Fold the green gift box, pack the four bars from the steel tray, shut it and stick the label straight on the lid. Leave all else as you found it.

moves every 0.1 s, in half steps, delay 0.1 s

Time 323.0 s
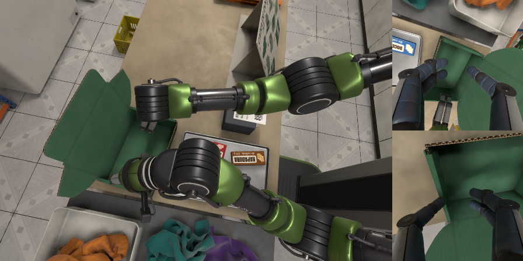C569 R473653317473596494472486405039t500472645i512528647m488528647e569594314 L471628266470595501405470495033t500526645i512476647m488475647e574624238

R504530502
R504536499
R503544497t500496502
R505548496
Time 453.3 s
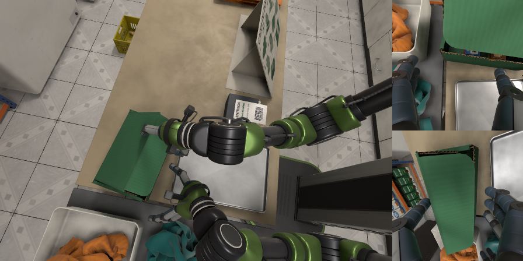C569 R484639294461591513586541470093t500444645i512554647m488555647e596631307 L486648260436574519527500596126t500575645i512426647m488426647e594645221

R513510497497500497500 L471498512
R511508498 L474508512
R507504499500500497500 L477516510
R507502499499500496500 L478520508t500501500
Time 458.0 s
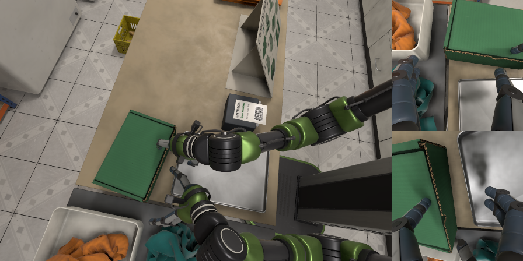C569 R493660291475597508591526468093t500444646i512554647m488555647e601635308 L487650258436574518527500596126t500575646i512426647m488426647e596645221

R501484502
R503480503
R505474503t500499500
R507472505
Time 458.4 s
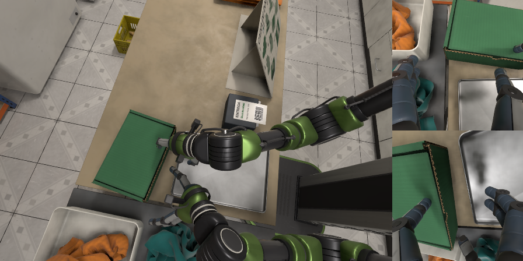C569 R493657291475597508591526468092t500445646i512554647m488555647e601634308 L487650258436574518527500596126t500575646i512426647m488426647e596645221

R508478503
R505488503
hold
hold
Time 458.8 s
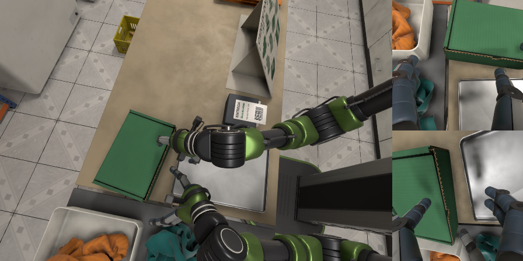C569 R494654292475597508591526468093t500444646i512554647m488555647e601634308 L487650258436574518527500596126t500575646i512426647m488426647e596645221

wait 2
R508492503490508506500t500504500i500497500m500496500
R517484507476516512500t500512500i500489500m500488500
R525480510468522517500i500489500m500488500
R528478511466524519500t500511500i500489500m500488500
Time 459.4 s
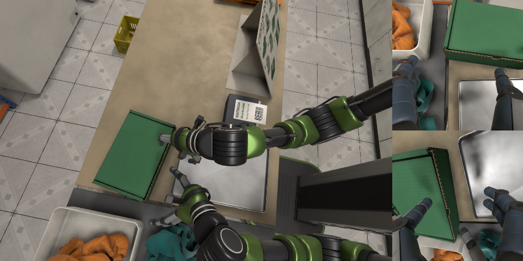C569 R495653292473596503589527463085t500449646i512550647m488550647e602635309 L487650258436574518527500596126t500575646i512426647m488426647e596645221

R528480511466526519500t500512500i500488500m500488500
R528480511466526519500t500512500i500488500m500488500
R528482511466524519500t500512500i500488500m500488500
R531482508466522519500t500511500i500488500m500489500
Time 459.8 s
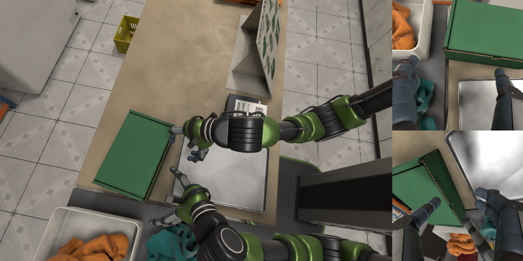C569 R499649293461591488578526443055t500464646i512536647m488535647e610640312 L487650258436574518527500596126t500575646i512426647m488426647e596645221

R535482510466522519500t500507498i500494499m500495499
R542482512466522519500t500503500i500497500m500497500
R544482515463522519500t500505499i500496499m500496499
R547482515463522519500t500513496i500489497m500489497
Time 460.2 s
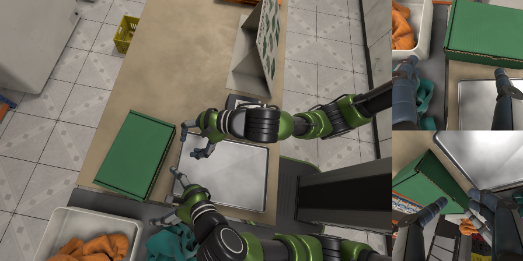C569 R505646295448582476566521428035t500474645i512526646m488526646e619644316 L487650258436574518527500596126t500575646i512426647m488426647e596645221

R547482515465522517500t500502500i500497500m500498500
R549482513465520517500t500496501i500502501m500502501
R551482514465520517500
R553484512462520517500
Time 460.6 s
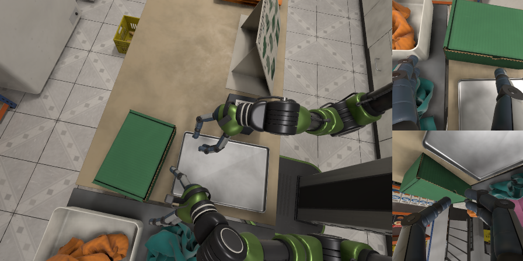C569 R513643297435569467554510416026t500478644i512521646m488522646e631648320 L487650258436574518527500596126t500575646i512426647m488426647e596645221

R557488511462520517500
R560492511462520517500
R563492509462520517500
R565492508461520516500
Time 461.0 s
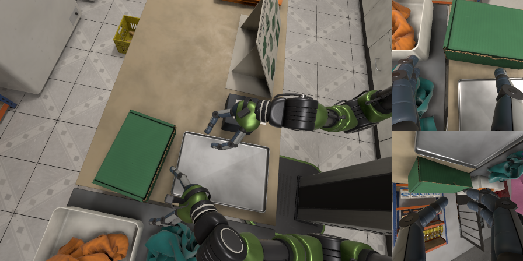C569 R522640299424552461542494410032t500475645i512524647m488524646e646650324 L487650258436574518527500596126t500575646i512426647m488426647e596645221

R566496506459518514500
R567498508461518513500
R572500509461518513500
R573500511459518514500
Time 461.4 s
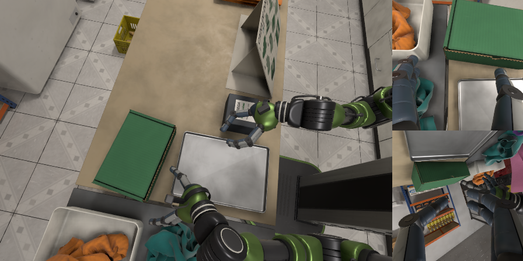C569 R534639301415535460532475409032t500475645i512524647m488524646e663649328 L487650258436574518527500596126t500575646i512426647m488426647e596645221

R573502508458518513500
R572502507459518511500
R572504507458516510500
R572506507460516508500
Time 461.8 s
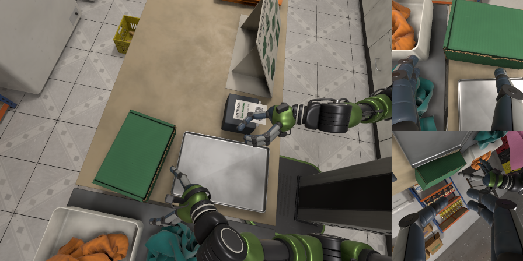C569 R546639302409519464525455414032t500475645i512524647m488524646e680644335 L487650258436574518527500596126t500575646i512426647m488426647e596645221

R570506511458516507500
R570506514458518507500
R568512518457518505500
R568518518457518505500
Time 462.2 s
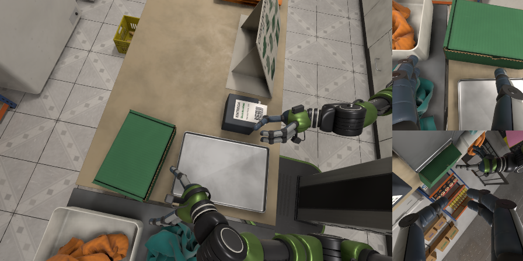C569 R559640304405506470519435426032t500475645i512524647m488524646e692637345 L487650258436574518527500596126t500575646i512426647m488426647e595645221

R565524520457518503500
R562530526459520501500
R553532531457520500500
R547536533459522498500
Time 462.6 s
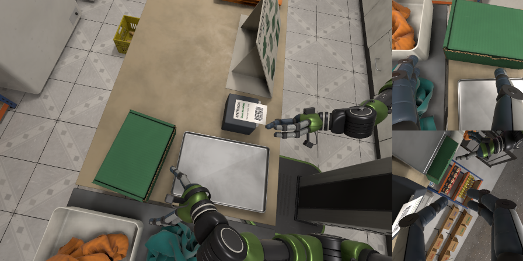C569 R571644309402498481513418444032t500475645i512524647m488524646e698629358 L487650258436574518527500596126t500575646i512426647m488426647e595645221

R540538540458522497500
R536540545459522496500
R528540547459522496500
R518540542461524494500
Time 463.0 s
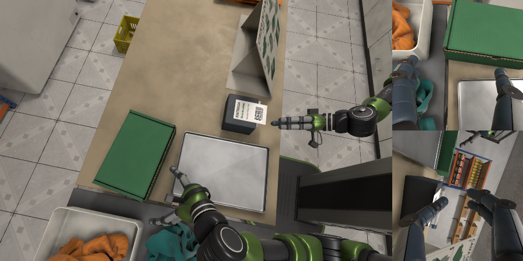C569 R578651316400496496505406467032t500475645i512524647m488524646e701623365 L487650259436574518527500596126t500575646i512426647m488426647e595645221

R506536537462524493500
R498530531464524492500
R496522522469522492500
R496514514476518494500
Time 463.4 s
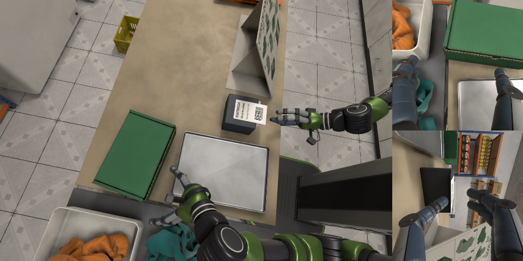C569 R580657324401501511498401490032t500475645i512524647m488524646e708622358 L487650259436574518527500596126t500575646i512426647m488426647e595645221

R498508507486512496500
hold
hold
hold
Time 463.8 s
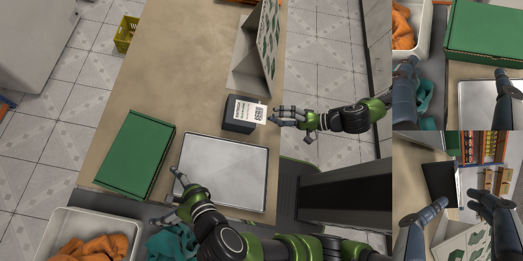C569 R579660326402506519494400501032t500475645i512524647m488524646e707623355 L487650258436574518527500596126t500575646i512426647m488426647e595645221

hold
hold
hold
R499500498
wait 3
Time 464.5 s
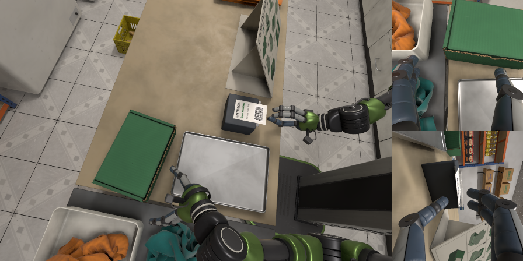C569 R579660326402506519494400501032t500475645i512524647m488524646e707623355 L487650258436574518527500596126t500575646i512426647m488426647e595645221

R493500501
R483500502
R477500504
R476498502
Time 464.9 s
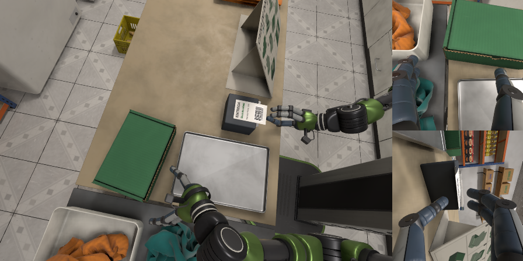C569 R576660326402506520494400501032t500475645i512524647m488524646e707624352 L487650259436574518527500596126t500575646i512426647m488426647e595645221

R476498502
R477500504
R484500503
hold
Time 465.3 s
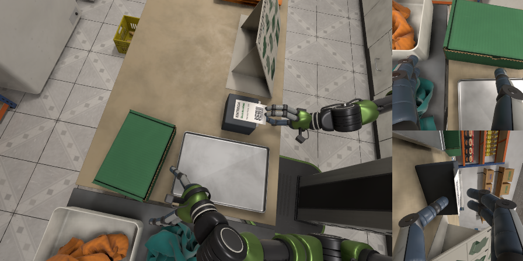C569 R572660327402506520494400501032t500475645i512524647m488524646e707628344 L487650258436574518527500596126t500575646i512426647m488426647e595645221

hold
hold
Rt500503500i500496500m500496500
Ri500495500
Rt500504500i500495500m500496500
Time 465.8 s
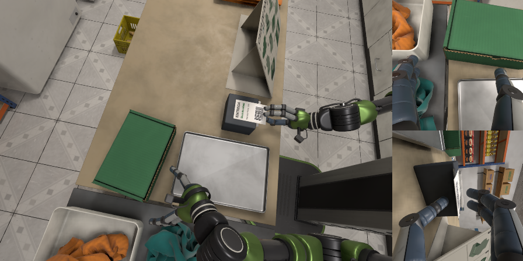C569 R571660327402506519494400501029t500476645i512522647m488522646e706628343 L487650258436574518527500596126t500575646i512426647m488426647e595645221

Rt500504500i500495500m500496500
Ri500495500m500496500
Rt500504500i500495500m500496500
Ri500495500m500496500
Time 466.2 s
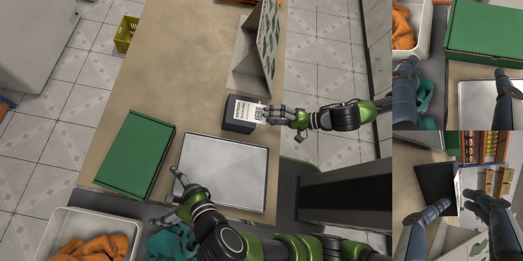C569 R571660327402506519494400501019t500481645i512516647m488518646e706628343 L487650258436574518527500596126t500575646i512426647m488426647e595645221

Rt500504500i500495500m500496500
Rt500504501i500495500m500496500
Ri500495500m500496500
Rt500504500i500495500m500496500
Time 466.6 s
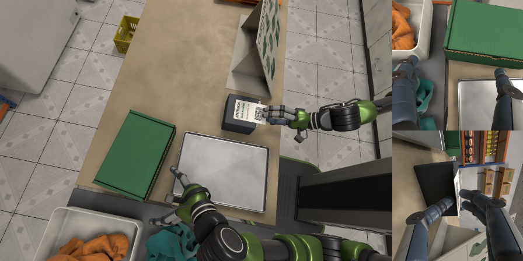C569 R571660327402506519494400501009t500485645i512510647m488513646e706628343 L487650258436574518527500596126t500575646i512426647m488426647e595645221

Rt500505500i500495500m500496500
Rt500505500i500496500m500495500
Rt500505500m500495500
Rt500505500i500499500m500495500
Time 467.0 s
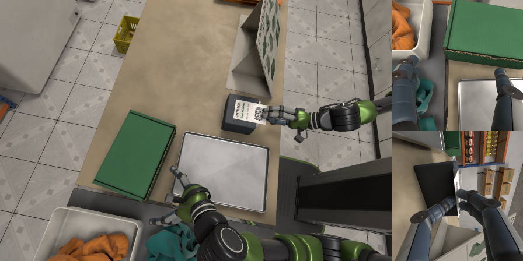C569 R571660327402506519494400501000t500490646i512506647m488508647e706628343 L487650258436574518527500596126t500575646i512426647m488426647e595645221

Rt500503498i500496498m500499499
Rt500505497i500493497m500498498
Rt500507496i500492496m500496497
hold
Rt500507497i500492497m500496498
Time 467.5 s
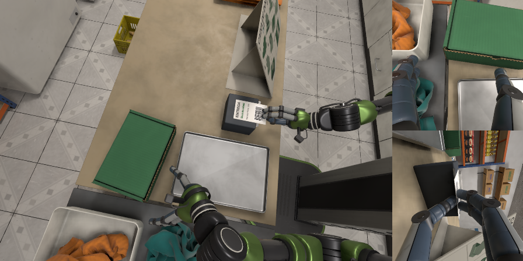C569 R571660327402506519494400501000t500492645i512506647m488506646e706628343 L487650258436574518527500596126t500575646i512426647m488426647e595645221

hold
R504496499500500497500
R504494499499500496500
R504490499498500491500
R503488500499500490500
R503486500498500489500
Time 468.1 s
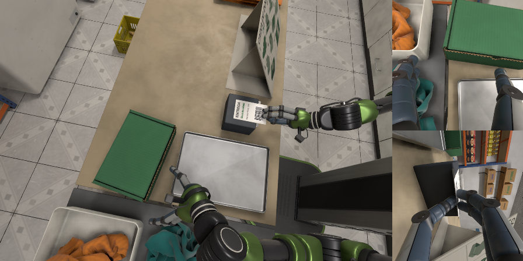C569 R571659327402508519492400502000t500492645i512505647m488506645e706628342 L487650258436574518527500596126t500575646i512426647m488426647e595645221

R503486497497500487500
R502484499498500486500
R502482499498500486500
R499486498
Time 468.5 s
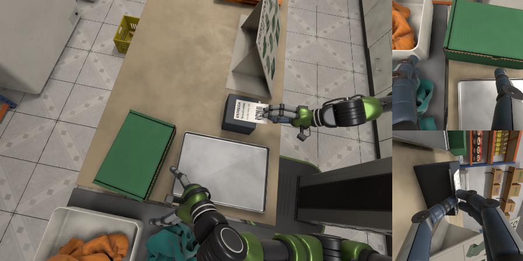C569 R571657327403517519484401503000t500492645i512505647m488507646e705629340 L487650258436574518527500596126t500575646i512426647m488426647e595645221

R500492497499500496500
hold
hold
hold
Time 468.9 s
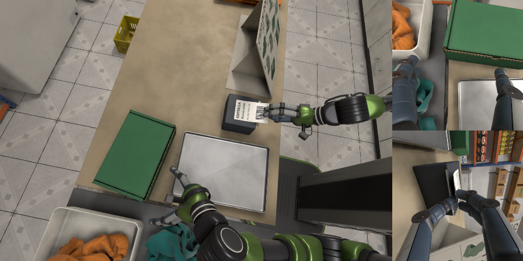C569 R571656327404521519479402504000t500492645i512504647m488507646e704631339 L487650258436574518527500596126t500575646i512426647m488426647e595645221

R498490501500500503500
R496482501500500506500
R491476502501500507500
R489476502502500509500
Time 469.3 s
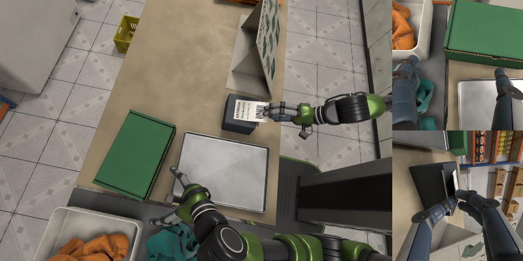C569 R571654327404519519481402504000t500492645i512504647m488507646e704631338 L487650258436574518527500596126t500575646i512426647m488426647e595645221

R486476502504500510500
R484474500502500511500
R482474497502500511500
R479474494502500511500
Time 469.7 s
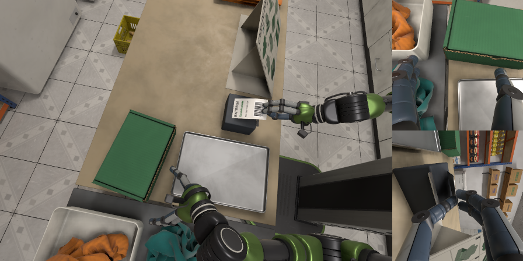C569 R568649327403513519487401503000t500492645i512504647m488507646e703632338 L487650258436574518527500596126t500575646i512426647m488426647e595645221

R485482495
hold
hold
hold
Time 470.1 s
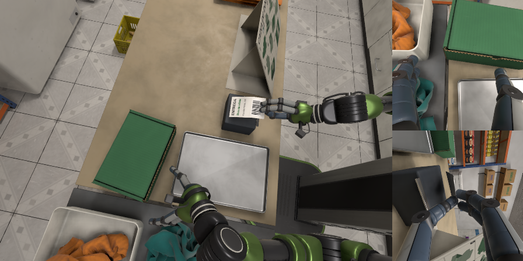C569 R565647327402509519491400502000t500492645i512504647m488507646e701633338 L487650258436574518527500596126t500575646i512426647m488426647e595645221

hold
R495496497 L486492502505498493500t500492500i500508500m500508500
R485494492499500498500 L469484503511496485500t500488500i500512500m500512500
R475492490497502497500 L457478503516494481500i500511499m500511499
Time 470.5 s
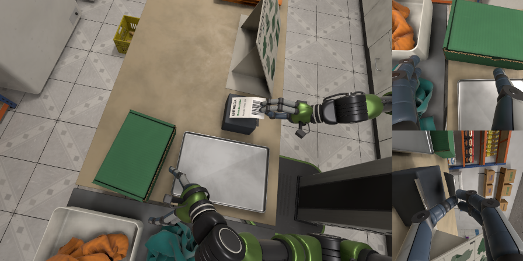C569 R564646326402509519491400502000t500492645i512504647m488507646e700633338 L486649259437575519527498596122t500570646i512432647m488431647e595645221

R470490486 L456480501517494480500t500490499i500510499m500510499
R466488485497502497500 L456480501516494481500t500490500i500511500m500511500
R460486482499502496500 L457480503516494481500t500489500i500512500m500512500
R455484478498504494500 L459480504516494481500t500489500i500512500m500512500
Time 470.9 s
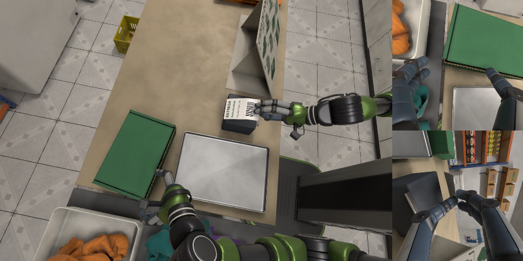C569 R558645324403511520489401504000t500492645i512504647m488507646e693638337 L478646259446581525522485596094t500557646i512446647m488446647e583641221

R447486472 L459482504517494480500t500490500i500512500m500512500
R437484464496504495500 L458482507517494480500t500490500i500512500m500512500
R429484458496504495500 L461484510516494478500t500489500i500512500m500512500
R419484449496504495500 L462488514514494480500t500489500i500512500m500512500
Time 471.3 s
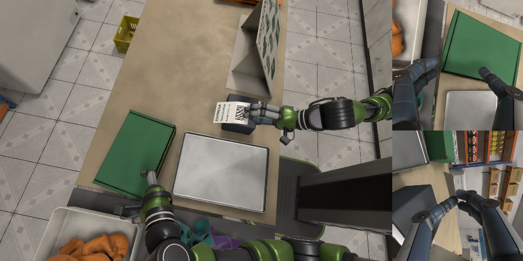C569 R548642319404514522487401506000t500492645i512504647m488507646e679644334 L470643261456584531516473595067t500544646i512460647m488460647e573635221

R408486442496504495500 L463494519516494481500t500488500i500512500m500512500
R400490439496504495500 L464496523516494481500t500488500i500512500m500512500
R394492438496504495500 L465500527516494481500t500488500i500505500m500505500
R392492440496504493500 L465500530516494481500t500494499i500505500m500505500
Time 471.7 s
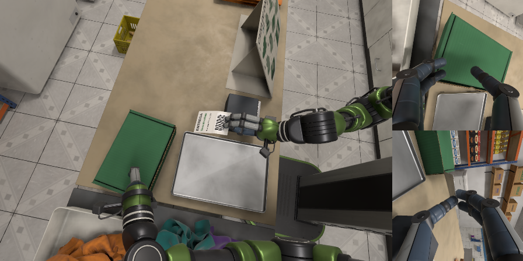C569 R531640309405518525484402508000t500492645i512504647m488507646e657649327 L463642264466586538508462592038t500530646i512474647m488474647e564629221

R391490441 L466500534516494481500i500501500m500502500
R387490442495502494500 L465498536516494481500t500495498i500505499m500506499
R385492443495504494500 L466500537517494480500t500498500i500502500m500502500
R386494451495504494500 L466502537517494480500t500495499i500504499m500504499
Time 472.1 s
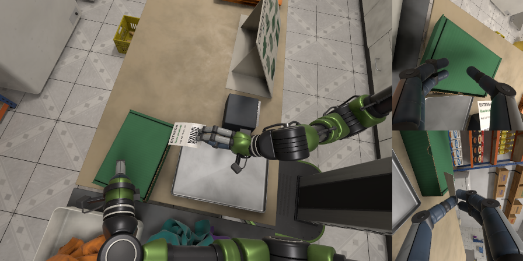C569 R510639298406522527481402511000t500492645i512504647m488507646e634648317 L457643270475585545499453588028t500523645i512478646m488479646e557622222

R391494457496504495500 L466506540516494481500t500500501i500500501m500499500
R399496466496502495500 L466506543516494481500
R407498472496502495500 L469504540514494483500
R418500481496502495500i500492496m500496499 L480502528511496488500
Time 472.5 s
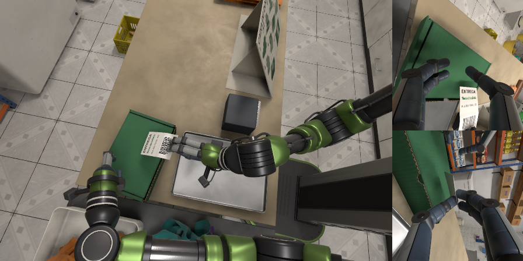C569 R490639290408525529478403514000t500492645i512504647m488507646e614641309 L450644278484583553490445583027t500522645i512478647m488479646e548612224

R429502488496502495500
R442506494496502495500
R452506499496502495500
R462506501497502497500
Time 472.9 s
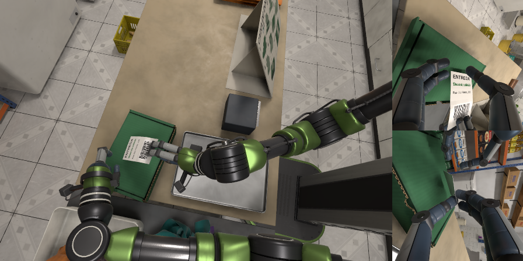C569 R477640287409528530475404516000t500492645i512504646m488507646e601634305 L448645280487582556486442580027t500523646i512478647m488478646e544606226

R469506503497502497500 L504496502
R474504504
R481504506497502497500
R490500504
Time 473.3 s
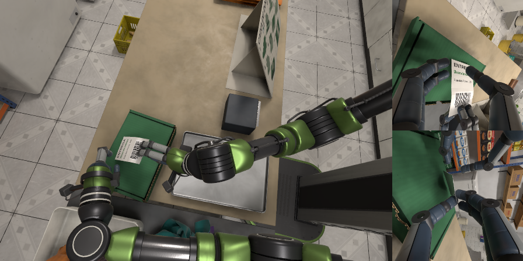C569 R471641288410530531474405518000t500492645i512504646m488507646e595630304 L448644280486582556486442581027t500523646i512478647m488478646e544606226

R497500503
hold
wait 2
Ri500494497m500495498
R503496503
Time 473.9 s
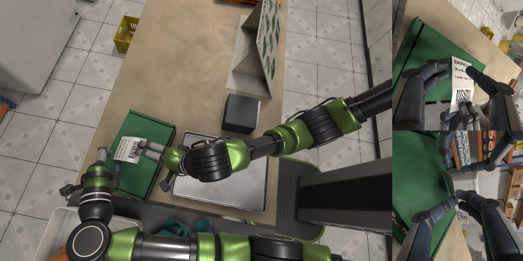C569 R470642288410531531473405518000t500492645i512504646m488507646e594629304 L448644280486582556487442581027t500523646i512478647m488478646e544607226

L506496500
hold
hold
L504498502
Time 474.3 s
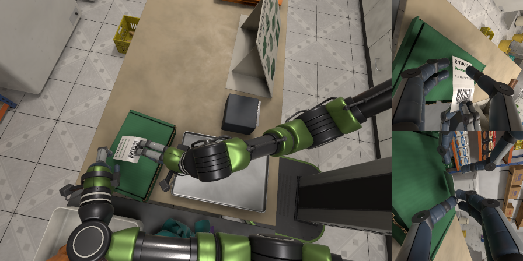C569 R470641288410531531473405518000t500492645i512504646m488507646e594629304 L448644280486582556487442581027t500523646i512478647m488478646e545607226

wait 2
R504500502500502500500
R504500502500504500500
R504500502500506500500
R501498502500508500500
R501500502500508500500
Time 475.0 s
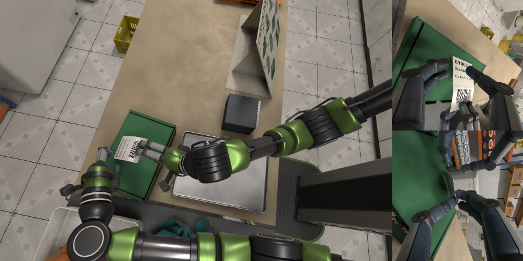C569 R470642288411531533474405519000t500492645i512504646m488507646e594628303 L448644280486582556487442581027t500523646i512478647m488478646e545607226

R504500502500508500500
L504498502
hold
hold
